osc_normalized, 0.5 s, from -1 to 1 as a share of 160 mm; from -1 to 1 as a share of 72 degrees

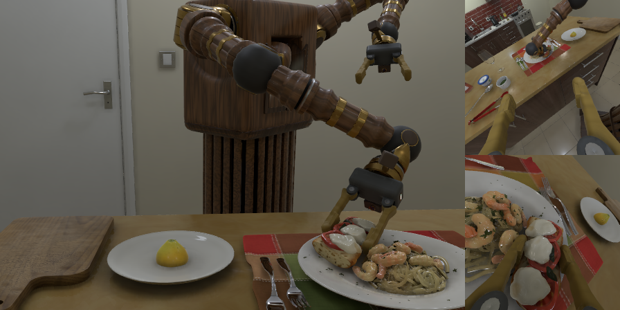R 555 -406 39, -4 -79 -61, -98 -8 17, 56. L 383 69 275, 37 -79 -49, -92 -37 -9, 100. Camera 909 -1105 339, -64 74 -21, 75 66 0

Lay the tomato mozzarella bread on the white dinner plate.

[-0.018, -0.001, -0.003, 0.000, 0.000, 0.000, -0.34, 0.000, 0.000, 0.000, 0.000, 0.000, 0.000, -1.00]
